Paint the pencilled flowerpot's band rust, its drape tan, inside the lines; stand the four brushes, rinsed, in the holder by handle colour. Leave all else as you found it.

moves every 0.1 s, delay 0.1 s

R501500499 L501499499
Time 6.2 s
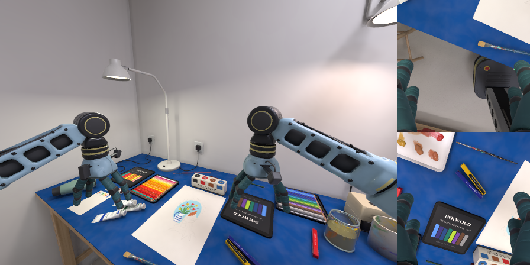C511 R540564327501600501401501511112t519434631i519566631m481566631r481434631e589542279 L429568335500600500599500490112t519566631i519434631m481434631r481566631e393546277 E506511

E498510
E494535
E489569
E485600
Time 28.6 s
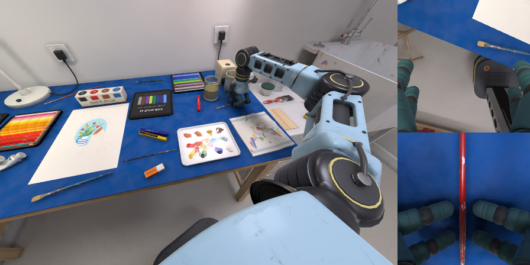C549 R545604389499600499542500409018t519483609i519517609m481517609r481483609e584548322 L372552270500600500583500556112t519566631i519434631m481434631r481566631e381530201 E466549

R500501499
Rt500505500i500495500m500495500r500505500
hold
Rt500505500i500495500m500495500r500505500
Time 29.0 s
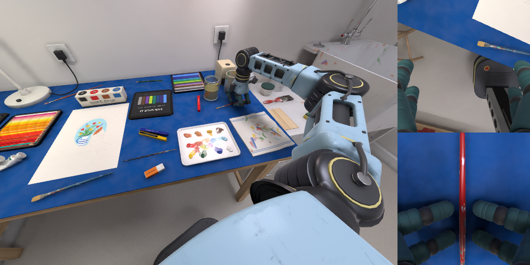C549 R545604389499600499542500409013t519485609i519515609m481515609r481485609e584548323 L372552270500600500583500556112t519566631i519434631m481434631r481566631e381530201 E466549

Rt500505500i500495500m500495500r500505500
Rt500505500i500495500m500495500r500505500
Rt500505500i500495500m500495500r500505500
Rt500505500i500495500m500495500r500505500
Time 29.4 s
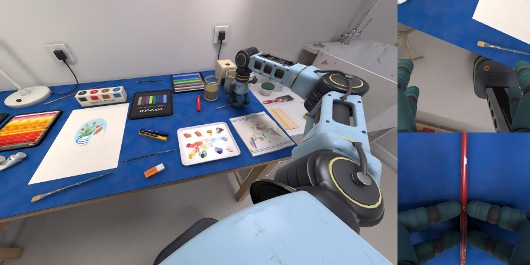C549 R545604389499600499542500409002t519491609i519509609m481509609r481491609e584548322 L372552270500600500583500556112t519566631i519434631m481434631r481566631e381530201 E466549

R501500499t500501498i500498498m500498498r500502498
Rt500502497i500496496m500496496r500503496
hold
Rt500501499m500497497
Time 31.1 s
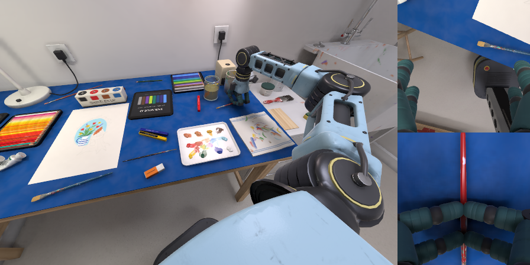C549 R546602388499600500542500409000t519493608i519507608m481507608r481493608e584548322 L372552270500600500583500556112t519566631i519434631m481434631r481566631e381530201 E466549

R501488499
R501487499
R500488499t500502500i500498499
R500489498
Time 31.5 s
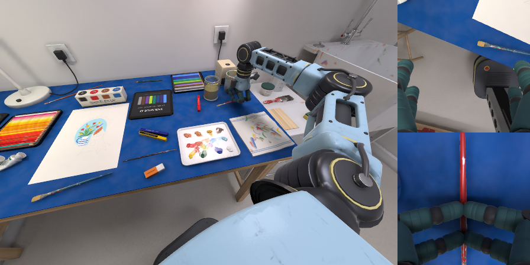C549 R546598388499600500542500409000t519493608i519506608m481507608r481493607e585547322 L372552270500600500583500556112t519566631i519434631m481434631r481566631e381530201 E466549

hold
R500496499
Rt500501499r500502500
hold
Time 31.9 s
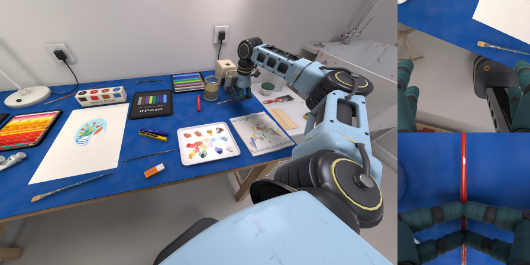C549 R546596388499600500542500409000t519494609i519506608m481507608r481493607e584547322 L372552270500600500583500556112t519566631i519434631m481434631r481566631e381530201 E466549

Rt500502498i500497498m500498499
Rr500502499
R500498499 L500498499
R500494499e499494501 L500495499e500495501
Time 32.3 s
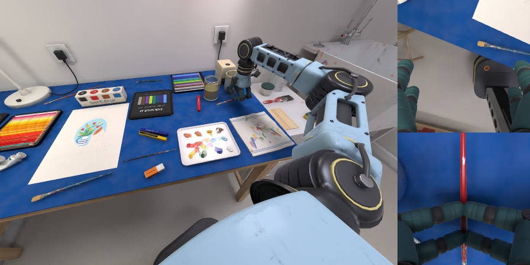C549 R546596388499600499542500409000t519494608i519506608m481507608r481493608e584547322 L372552270500600500583500556112t519566631i519434631m481434631r481566631e381530201 E466549

R500488499e499488501 L500489499e500489501
R500481499e499481501 L500482499e500482501
R500475499e499477501 L500476498e500477501
R500469499e499473501 L500469499e501472502
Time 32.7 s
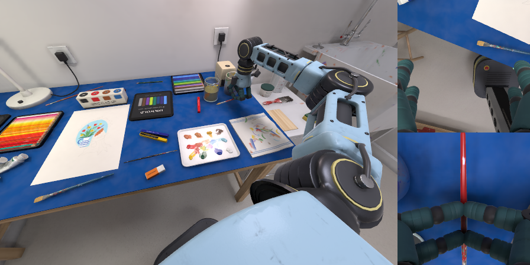C549 R549594388499600499542500409000t519494608i519506608m481507608r481493608e587544322 L375550270500600500583500556112t519566631i519434631m481434631r481566631e384528202 E466549

R500467499e499472501 L501467499e501471503
R500469499e499472501 L501469499e501472503
R500473499e499474501 L501473499e500474501
R500472499e499473501 L500473499e500473501
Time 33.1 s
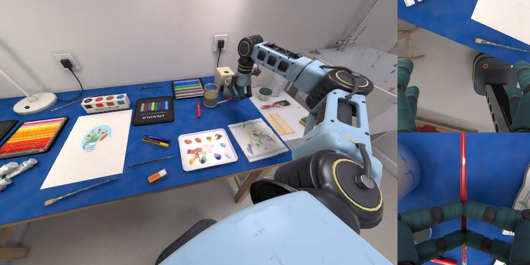C549 R551591389499600500540500408000t519494608i519506608m481507608r481493608e589542322 L376547273500600500583500555112t519566631i519434631m481434631r481566631e384525205 E466549

R500472499e499472501 L500472499e500472501
R500470499e499471501 L500471498e500472501
R500471499e499472501 L500472498e500472501
R500471499e499472501 L500472498e500472501
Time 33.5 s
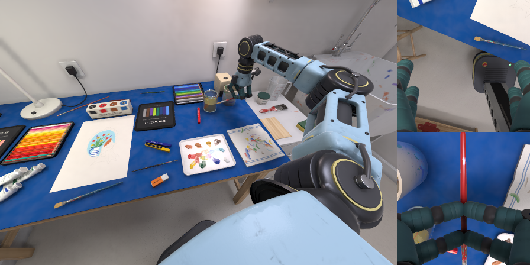C549 R546593389499600499542500409000t519494608i519506608m481507608r481493608e585544324 L373549269500600500582500557112t519566631i519434631m481434631r481566631e383527202 E466549

R500472499e499472501 L500472499e500472501
R500472499e499472501 L500472499e500472501
R500471499e499472501 L500472499e500472501
R500472499e499472500 L500473499e500472501
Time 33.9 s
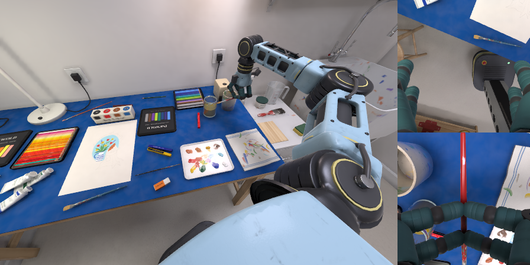C549 R545590386499600499542500409000t519494608i519506608m481507608r481493608e584541320 L372546267500600500582500557112t519566631i519434631m481434631r481566631e381524199 E466549

R500471499e499472501 L500472499e500472501
R500472498e499471501 L500472498e500472501
R500472498e499472501 L501472498e500472501
R501474498e499473500 L501474498e500473500
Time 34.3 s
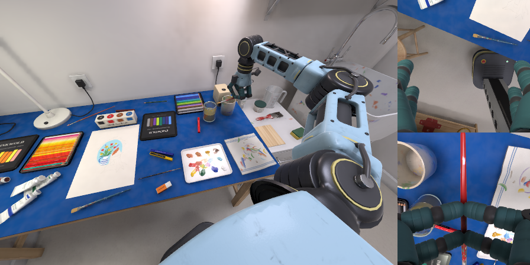C549 R548593388499600499543500410000t519494608i519506608m481507608r481493608e588543323 L376548268500600500582500557112t519566631i519434631m481434631r481566631e386526200 E466549

R501477499e499474501 L500478499e499475500
R500483499e499478501 L500483499e499480500
R500490499
hold
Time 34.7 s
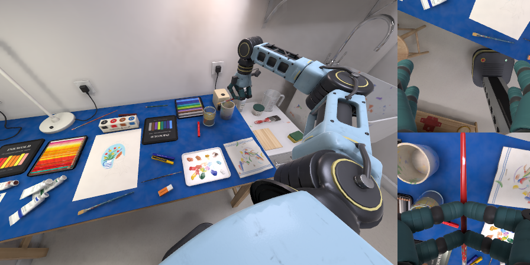C549 R546600385499600499541500409000t519494608i519506608m481507608r481494608e584550319 L372555267500600500583500556112t519566631i519434631m481434631r481566631e380534199 E466549

hold
hold
R500498499i500497499m500498500r500503498
R498499498
